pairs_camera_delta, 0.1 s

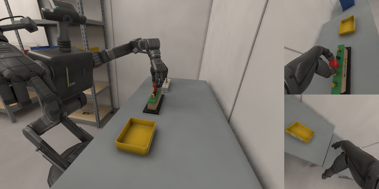R -225 29 289, 0 91 40, 93 15 -33, 96, tips 15 -12 123, 23 106 124, 6 106 125, -10 40 66, -21 39 60. L 75 -54 717, 0 92 40, -31 -38 87, 28, tips 15 -26 124, 24 -69 125, 6 -69 124, -10 -40 63, -21 -39 58. Base. Camera 351, 0 -92 -40

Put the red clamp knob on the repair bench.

R: position x=+0 y=+0 z=+0 rotation rx=+0.1 ry=+0.0 rz=+0.1 thumb thumb_x=+0 thumb_y=+0 thumb_z=+0 index index_x=+0 index_y=+0 index_z=+0 middle middle_x=+0 middle_y=+0 middle_z=+0 ring ring_x=+0 ring_y=+0 ring_z=+1 little little_x=+0 little_y=+0 little_z=+0 | L: position x=+1 y=+0 z=-1 rotation rx=+0.1 ry=-6.9 rz=-3.0 grip=-16 thumb thumb_x=+6 thumb_y=-47 thumb_z=-25 index index_x=-3 index_y=+26 index_z=-9 middle middle_x=-1 middle_y=+25 middle_z=-11 ring ring_x=+0 ring_y=+0 ring_z=-3 little little_x=+1 little_y=-1 little_z=-2 | base forward=+0 left=+0 turn_left=+0.0
